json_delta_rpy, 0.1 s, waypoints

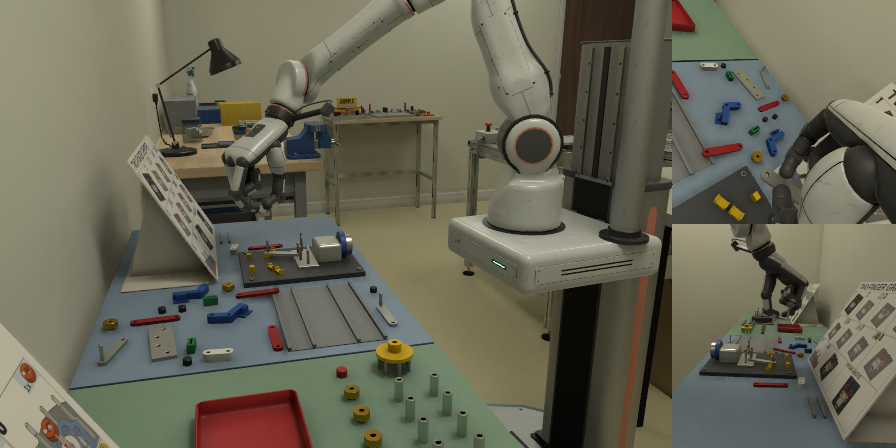R 604 -138 961, -1 3 -100, 92 40 0, 1, tips 25 50 155, 26 81 157, 9 64 89, -15 61 80, -31 59 72. Base. Camera 804 1018 1264, -29 -92 -28, -95 31 -2

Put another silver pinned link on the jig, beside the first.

{"arm": {"position": {"x": -50.0, "y": -57.4, "z": 20.0}, "rotation": {"roll": -0.5, "pitch": 0.6, "yaw": 26.5}, "grip": 0.00, "thumb": {"thumb_x": 2.0, "thumb_y": 12.0, "thumb_z": -6.0}, "index": {"index_x": 1.5, "index_y": -9.8, "index_z": -5.1}, "middle": {"middle_x": 0.0, "middle_y": 0.0, "middle_z": -0.1}, "ring": {"ring_x": -0.4, "ring_y": 0.5, "ring_z": -0.3}, "little": {"little_x": 1.1, "little_y": -0.7, "little_z": 0.8}}}
